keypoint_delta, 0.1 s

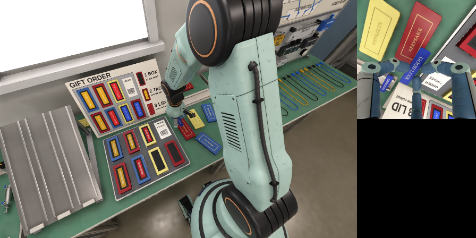R -7 634 420, 5 100 3, -89 6 -45, 22, tips 0 -22 133, 15 10 131, -15 10 132. Base. Head -28 56. Camera 1516, 0 83 56, 100 0 0

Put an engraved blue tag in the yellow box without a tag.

R484500463486501491514499505t500504498i500497499m499497500
